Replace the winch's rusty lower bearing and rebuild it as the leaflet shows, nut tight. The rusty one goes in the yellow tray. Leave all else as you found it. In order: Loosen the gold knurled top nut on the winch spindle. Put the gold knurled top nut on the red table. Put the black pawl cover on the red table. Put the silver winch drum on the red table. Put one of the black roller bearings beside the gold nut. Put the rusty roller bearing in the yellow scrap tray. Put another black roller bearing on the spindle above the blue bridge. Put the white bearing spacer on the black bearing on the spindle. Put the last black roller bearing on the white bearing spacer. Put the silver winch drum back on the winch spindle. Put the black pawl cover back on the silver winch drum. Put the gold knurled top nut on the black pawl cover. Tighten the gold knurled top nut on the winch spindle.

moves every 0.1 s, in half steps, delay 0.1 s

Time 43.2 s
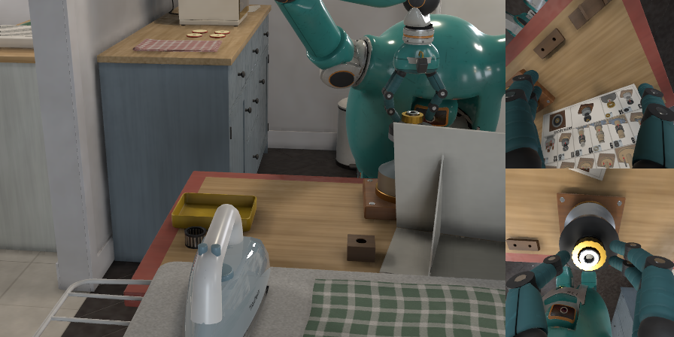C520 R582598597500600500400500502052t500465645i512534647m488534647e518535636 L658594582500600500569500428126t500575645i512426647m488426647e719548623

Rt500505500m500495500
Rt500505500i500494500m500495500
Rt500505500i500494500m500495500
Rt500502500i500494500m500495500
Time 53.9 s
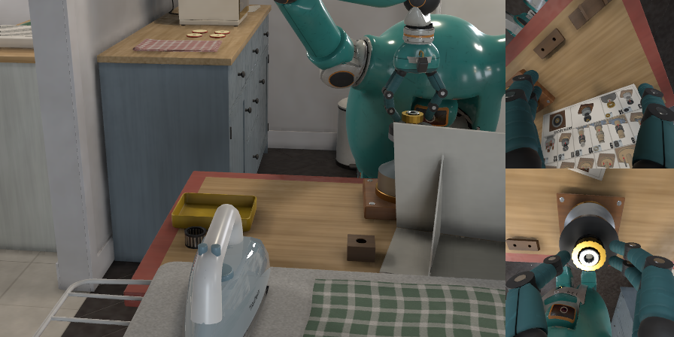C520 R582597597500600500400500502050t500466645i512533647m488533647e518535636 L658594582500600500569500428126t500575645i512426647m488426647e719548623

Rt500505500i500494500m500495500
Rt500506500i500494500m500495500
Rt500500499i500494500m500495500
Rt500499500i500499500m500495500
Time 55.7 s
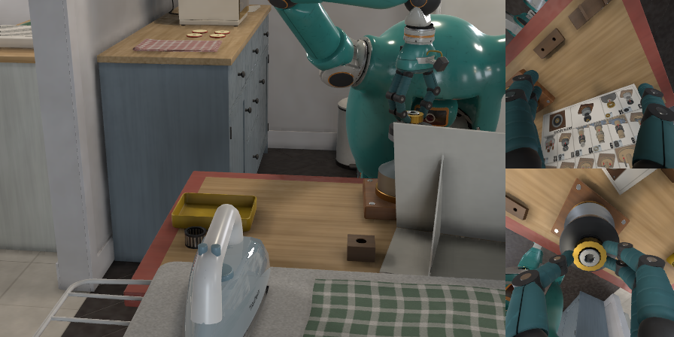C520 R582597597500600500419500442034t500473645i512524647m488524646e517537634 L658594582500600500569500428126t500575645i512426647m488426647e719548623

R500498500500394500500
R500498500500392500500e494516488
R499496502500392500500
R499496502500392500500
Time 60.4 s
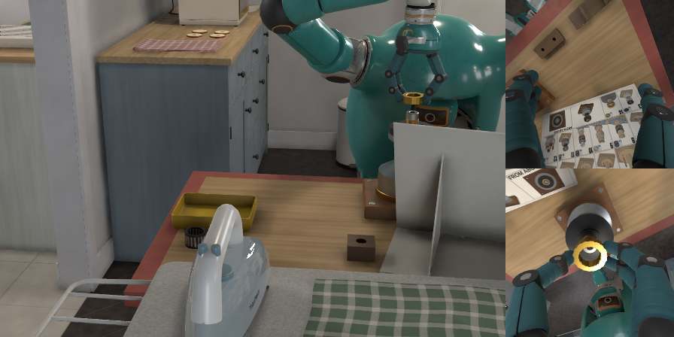C520 R582587597500600500417500556034t500473645i512525647m488524646e515549625 L658594582500600500569500428126t500575645i512426647m488426647e719548623

hold
R483498503500508500500
R464494509500516500500
R445490515500526500500
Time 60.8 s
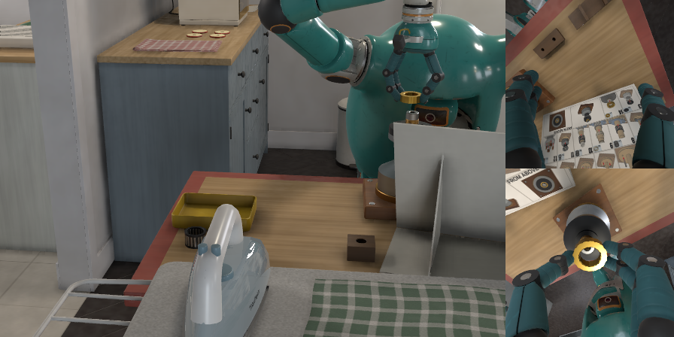C520 R580587598500600500420500560034t500473645i512525647m488524646e514549626 L658594582500600500569500428126t500575645i512426647m488426647e719548623

R431490517500532500500
R424502520500532500500
R424516520502532501500e442524544
R427530519502532501500
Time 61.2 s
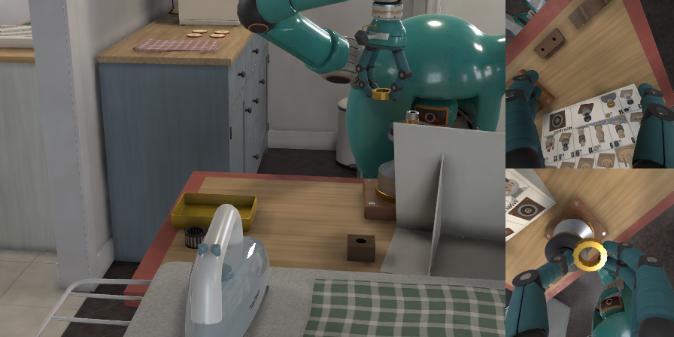C520 R565587602501600500435501576034t500473645i512525647m488524646e503551634 L658594582500600500569500428126t500575645i512426647m488426647e719548623

R429538521500530500500
R428540522500528500500
R428540522502528501500
R429540521502528501500
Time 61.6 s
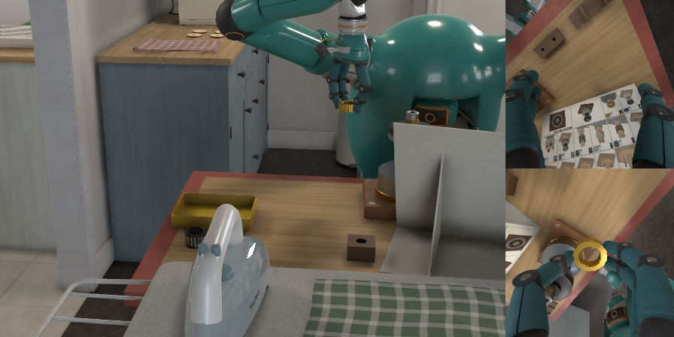C520 R549595606501600500455500589034t500473645i512525647m488524646e491557646 L658594582500600500569500428126t500575645i512426647m488426647e719548623

R430540519499528502500
R432540520499528502500
R431540522500530500500
R430542519500530500500
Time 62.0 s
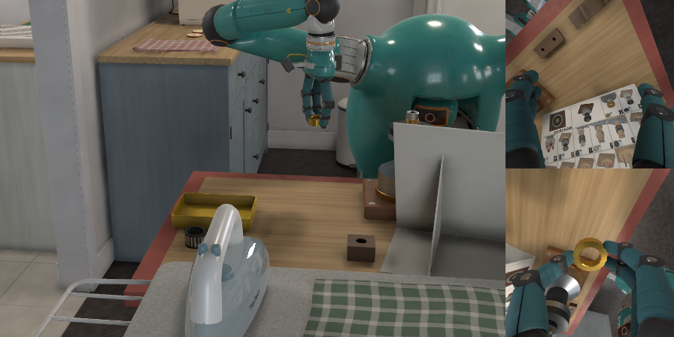C520 R533604610500600500475500597034t500473645i512525647m488524646e482563660 L658594582500600500569500428126t500575645i512426647m488426647e719548623

R428542518500528500500
R429542521502528501500e484518567
R431542522502528501500
R439550520499528502500
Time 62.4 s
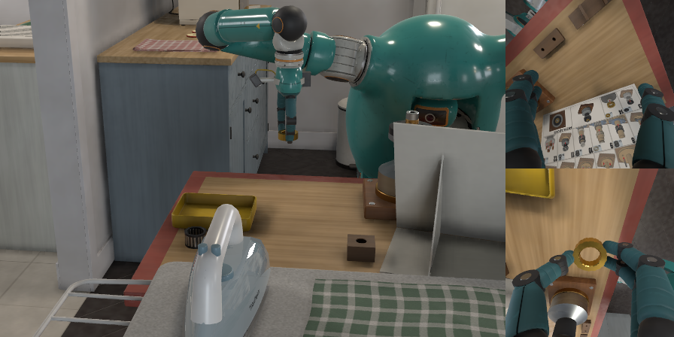C520 R518614615500600500497500600034t500473645i512525647m488524646e477568674 L658594582500600500569500428126t500575645i512426647m488426647e719548623

R447558519499528502500
R451564521500528500500
R452566520500528500500e497522542
R462572515500524500500
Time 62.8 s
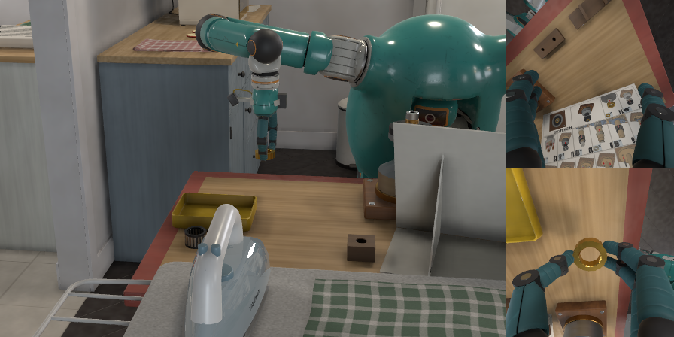C520 R506627619500600500518500598034t500473645i512525647m488524646e476571686 L658594582500600500569500428126t500575645i512426647m488426647e719548623

R473574510500520500500
R487562505499514502500
R497544500499508502500
R502524501500504500500
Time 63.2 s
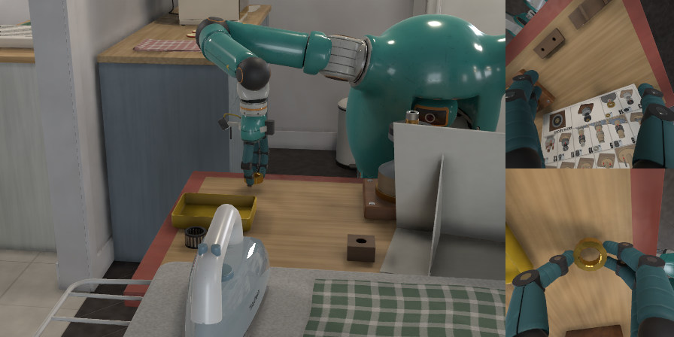C520 R501642621500600500531500595034t500473645i512525647m488524646e476574691 L658594582500600500569500428126t500575645i512426647m488426647e719548623

hold
hold
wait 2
R500500497
R500502497
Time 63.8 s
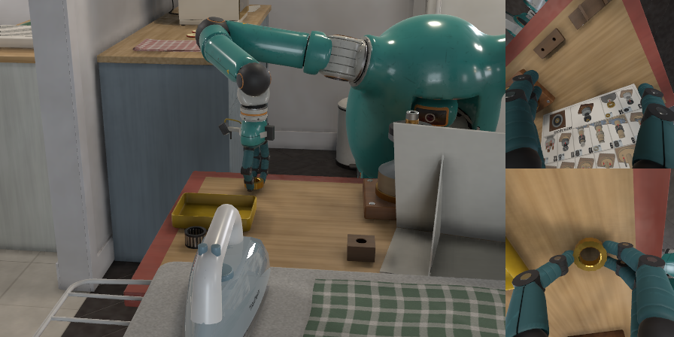C520 R501644621500600500532500595034t500473645i512525647m488524646e476574691 L658594582500600500569500428126t500575645i512426647m488426647e719548623

R500504500
R500506500
R500506500
R500506500
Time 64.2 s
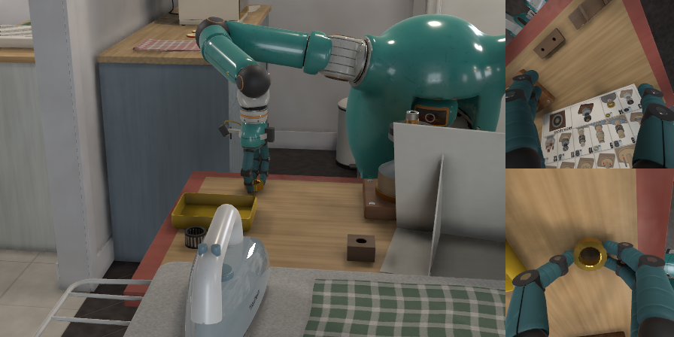C520 R501645621500600500532500595034t500473645i512525647m488524646e476574690 L658594582500600500569500428126t500575645i512426647m488426647e719548623

R500506500
R500500500
hold
hold
hold
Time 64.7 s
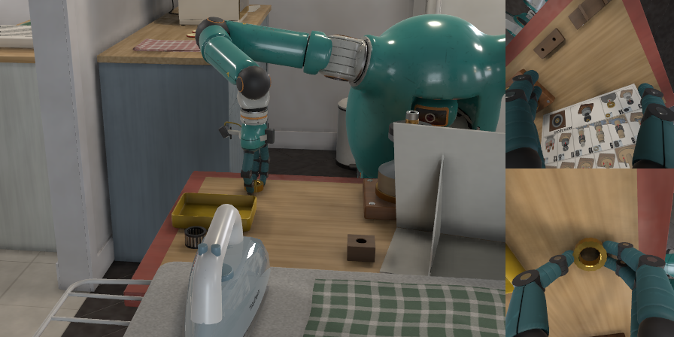C520 R501645621500600500532500595034t500473645i512524646m488524646e476574690 L658594582500600500569500428126t500575645i512426647m488426647e719548623

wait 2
Rt500526490i500477491
R500500497t500513497i500488497m500489497
Rt500499500i500500501m500500501
Rt500499500i500502500m500502500
Rt500498500i500503500m500503500
Rt500498500i500504500m500504500
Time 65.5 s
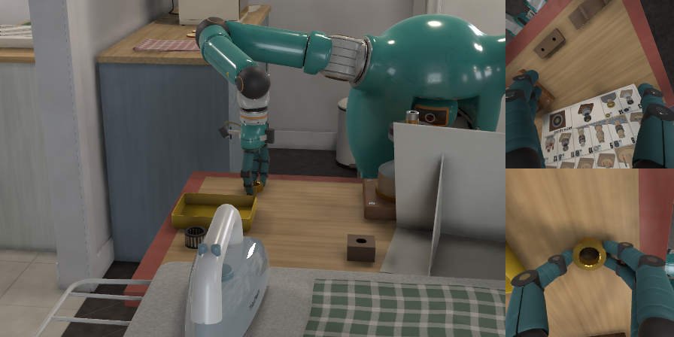C520 R501645620500600500532500595038t500470646i512525647m488525647e476574690 L658594582500600500569500428126t500575645i512426647m488426647e719548623

Rt500492500i500511500m500509500
Ri500512500
Rt500496500i500511500
Ri500507500m500503500
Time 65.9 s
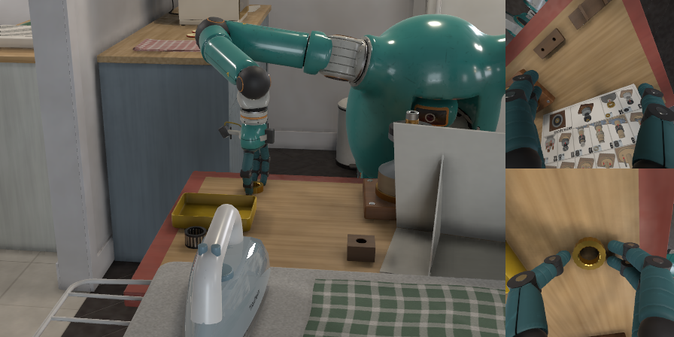C520 R501645620500600500532500595052t500464646i512534647m488533647e476574690 L658594582500600500569500428126t500575645i512426647m488426647e719548623

hold
hold
R499498502t500499500i500502499m500502500
R499482502t500490500i500511499m500511500
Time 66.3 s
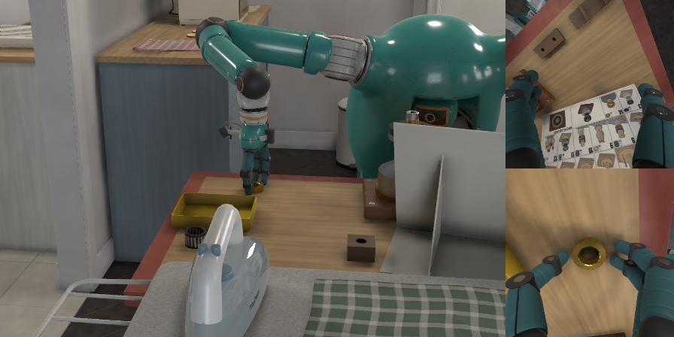C520 R501645620500600500532500595057t500463646i512540647m488535647e476574690 L658594582500600500569500428126t500575645i512426647m488426647e719548623

R500460500t500482500i500516500m500519500
R500440500t500477500i500520500m500524500
R503424500t500483500i500515501m500519500
R522422493t500488499i500508500
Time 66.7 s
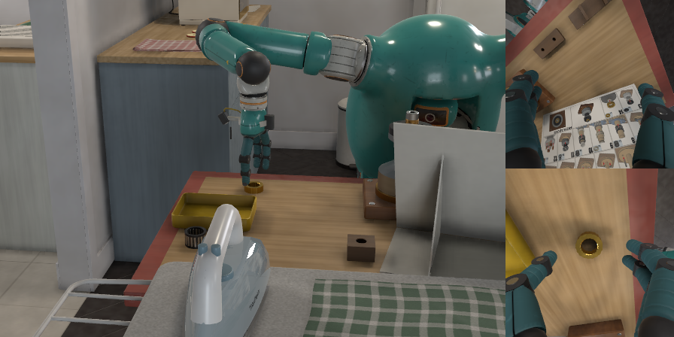C520 R501635621500600500532500595097t500443646i512558647m488556647e476575691 L658594582500600500569500428126t500575645i512426647m488426647e719548623

R541426487i500503500
R552430485t500497500
R552430485t500499500
R549428483
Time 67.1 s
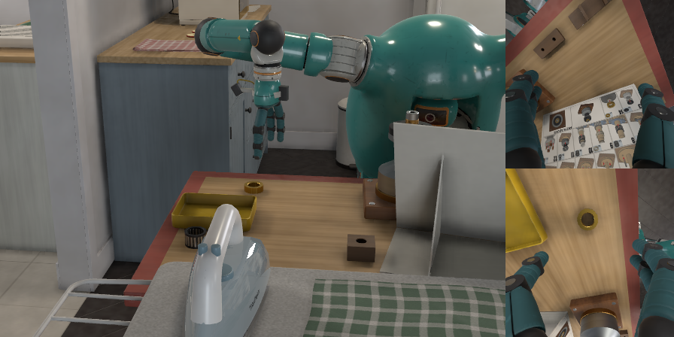C520 R510619618500600500532500595111t500435645i512563647m488563647e476574685 L658594582500600500569500428126t500575645i512426647m488426647e719548623

R550426482
R552428483
R553434484
R560450481
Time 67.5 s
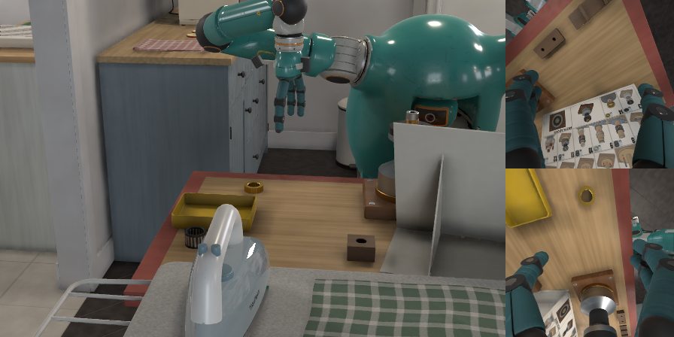C520 R521603615500600500532500595111t500435645i512563647m488563647e477569673 L658594582500600500569500428126t500575645i512426647m488426647e719548623

R569466478
R576472476
R579474478
R579476478
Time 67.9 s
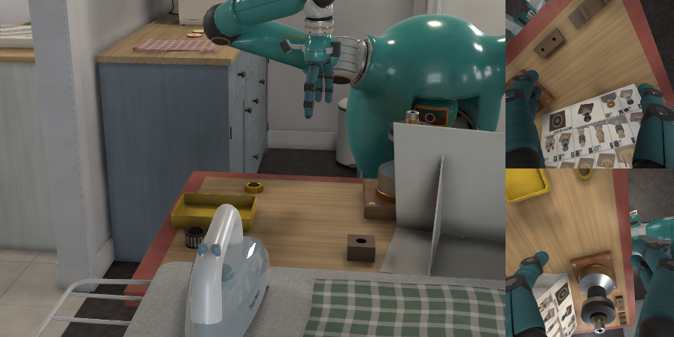C520 R536595610500600500532500595111t500435645i512563647m488563647e483562659 L658594582500600500569500428126t500575645i512426647m488426647e719548623

R581480476e542474434
R581480476
R581480479
R582478477
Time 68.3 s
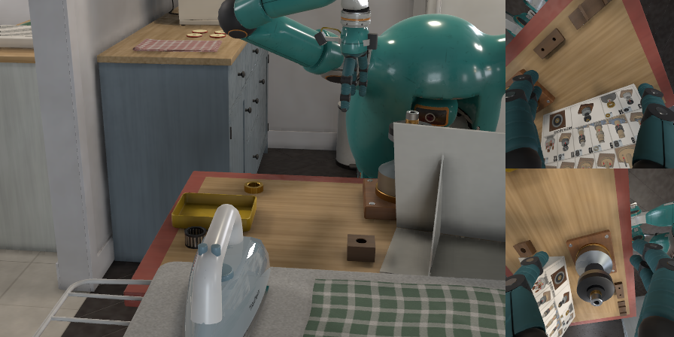C520 R554590605500600500532500595111t500435645i512563647m488563647e492555645 L658594582500600500569500428126t500575645i512426647m488426647e719548623

R581482476
R581492476
R578504480e558488453
R572520482
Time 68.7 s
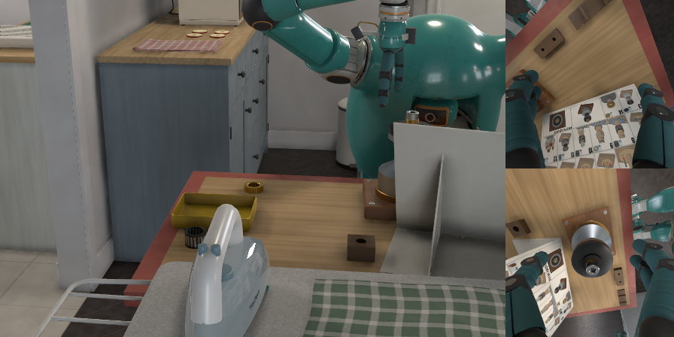C520 R572587600500600500532500595111t500435645i512563647m488563647e506549633 L658594582500600500569500428126t500575645i512426647m488426647e719548623

R558532485
R531538490
R510538497
R498524499
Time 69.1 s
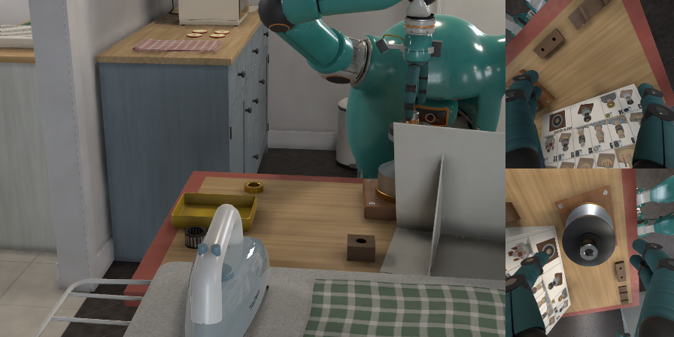C520 R582594598500600500532500595111t500435645i512563647m488563647e514549626 L658594582500600500569500428126t500575645i512426647m488426647e719548623

R498508499
hold
hold
R500506500t500505500i500496500m500497500
R498512499m500496500
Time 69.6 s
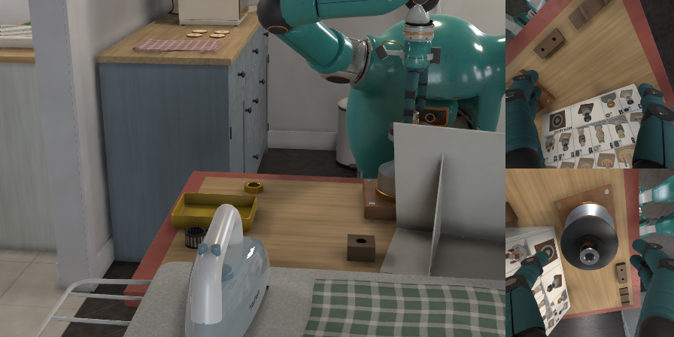C520 R582596598500600500532500595111t500435645i512563647m488563647e514550626 L658594582500600500569500428126t500575645i512426647m488426647e719548623

R498516499
R500520500t500502501i500498500
R502524501t500511502i500492501m500493501
R500524500t500501500i500498500m500498500
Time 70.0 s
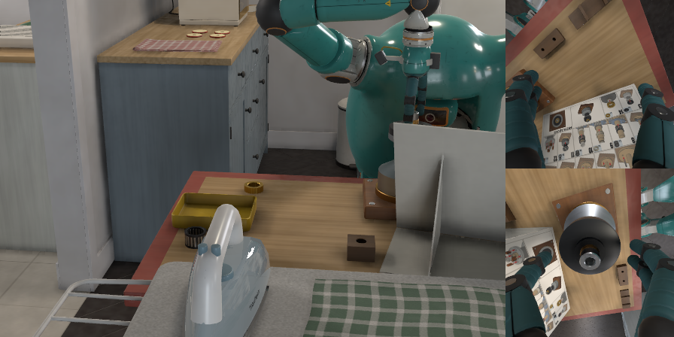C520 R582599597500600500532500595103t500440646i512559647m488560647e513551626 L658594582500600500569500428126t500575645i512426647m488426647e719548623

R500518500t500508501i500492501m500493501
R500512500t500495499i500503499m500503499
Rm500503499
R500502500t500494499i500505499
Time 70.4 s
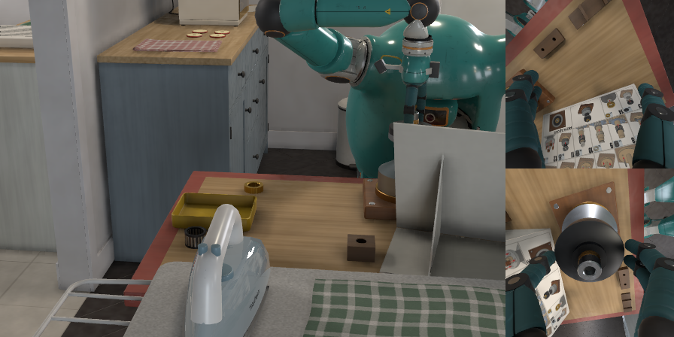C520 R582603597500600500532500595092t500446647i512554647m488555648e513552625 L658594582500600500569500428126t500575645i512426647m488426647e719548623

hold
hold
Rt500508500i500495500m500495500
Rt500507500
Ri500494500m500495500
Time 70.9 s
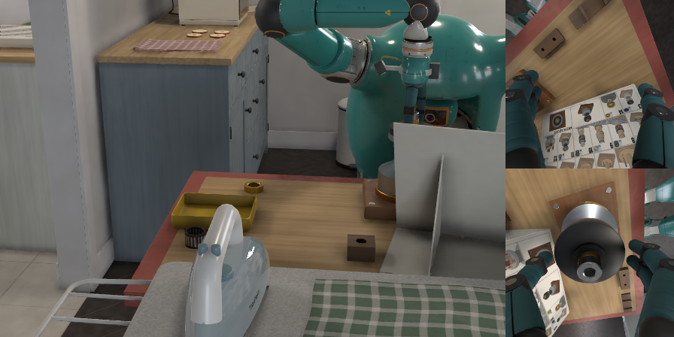C520 R582604597500600500532500595099t500442646i512557646m488558647e513552625 L658594582500600500569500428126t500575645i512426647m488426647e719548623

Ri500494500m500495500
Ri500494500m500495500
Rt500501500i500494500m500495500
Rt500499500i500499500m500499500
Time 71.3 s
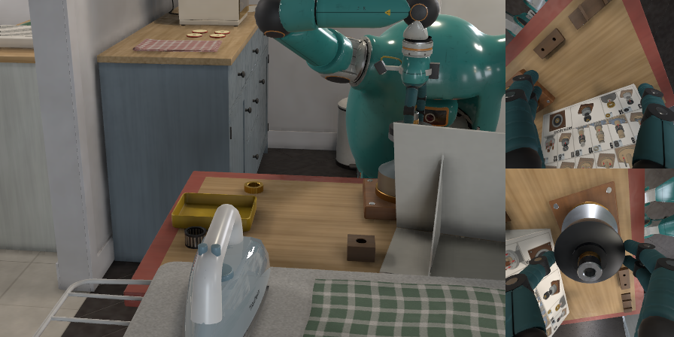C520 R582604597500600500532500595088t500446646i512550646m488551646e513552625 L658594582500600500569500428126t500575645i512426647m488426647e719548623

Rt500506500i500495500m500496500
Rt500513500i500491500m500491500
Rt500517500i500487500m500488500
hold
Rt500518499i500485500m500485500
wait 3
R500498500
R500494500
R502490501
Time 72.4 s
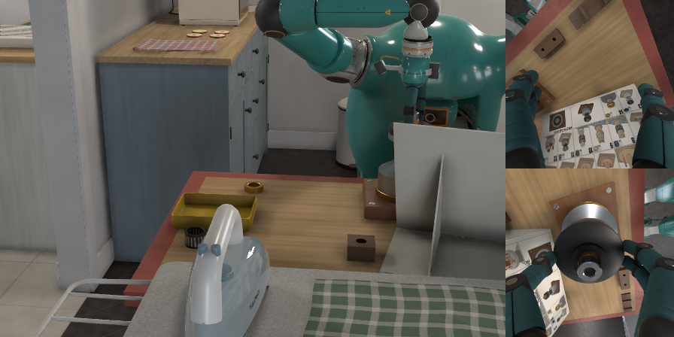C520 R582604597500600500532500595084t500448646i512548646m488549646e513552625 L658594582500600500569500428126t500575645i512426647m488426647e719548623

R500488500
R500488500e502502497
R500488500
R500490500
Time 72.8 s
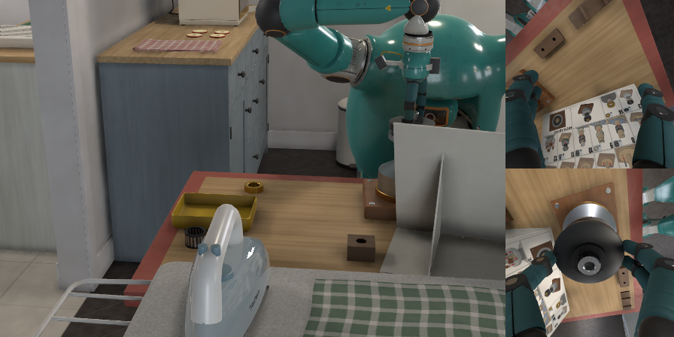C520 R582601598500600500532500595084t500448646i512548646m488549646e513551625 L658594582500600500569500428126t500575645i512426647m488426647e719548623

R500488500
R500488500
R500488500
R500488500
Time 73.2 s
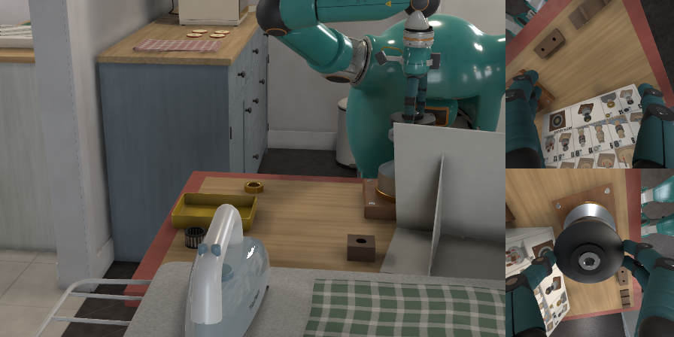C520 R582599598500600500532500595084t500448645i512548646m488549646e513551626 L658594582500600500569500428126t500575645i512426647m488426647e719548623

R500488500
R500490500
R502490501
R502488501
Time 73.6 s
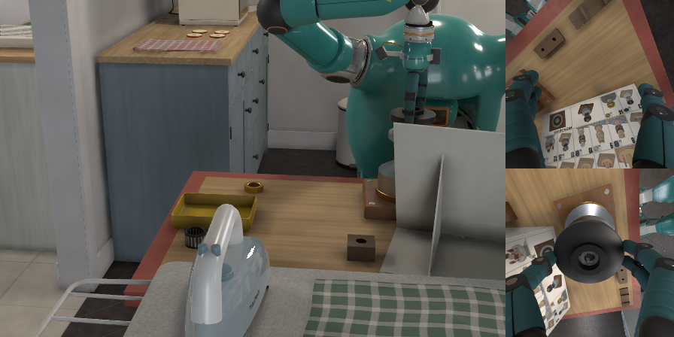C520 R582596597500600500532500595084t500448645i512548646m488549646e514550626 L658594582500600500569500428126t500575645i512426647m488426647e719548623

R500488500
R500488500
R500488500
R500488500
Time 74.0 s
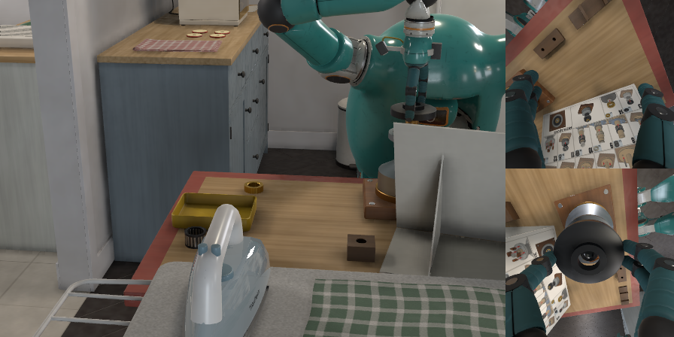C520 R582594598500600500532500595084t500448645i512548646m488549646e514549626 L658594582500600500569500428126t500575645i512426647m488426647e719548623

R500488500
R500488500
R498488499
R498488499
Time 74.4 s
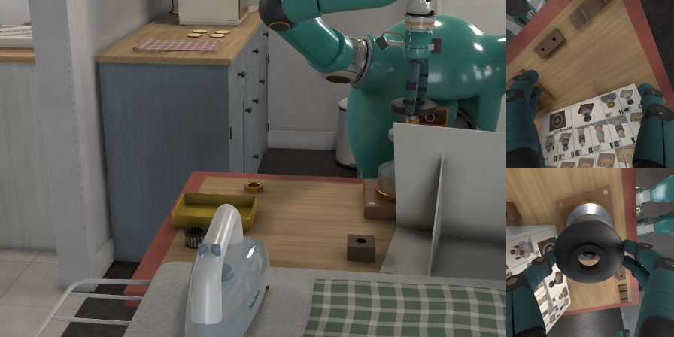C520 R582591598500600500532500595084t500448645i512548646m488549646e515548626 L658594582500600500569500428126t500575645i512426647m488426647e719548623

R500488500
R503490500
R501492498
hold
